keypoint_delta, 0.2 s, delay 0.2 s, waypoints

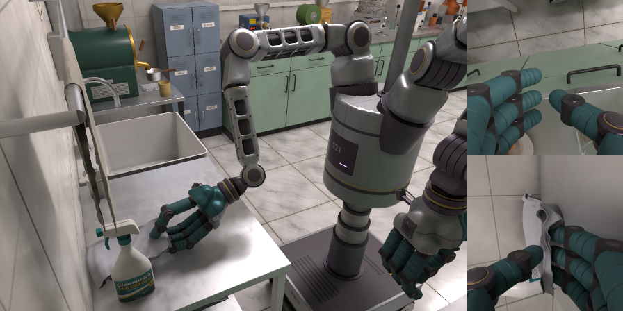R -232 758 767, -84 38 -40, 34 93 17, 2, tips 0 -17 231, 37 10 234, 0 14 234, -37 10 233. L 444 690 555, 0 100 0, 96 0 26, 10, tips 0 21 232, 37 -17 235, 0 -17 234, -37 -18 234. Camera 1695, 0 52 86, 100 0 0

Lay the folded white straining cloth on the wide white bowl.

R502502502502504500499495499t500503499i500500500m500497499r500500500 L500499500505501502496501500t500499500i500499500m500500500r500500500
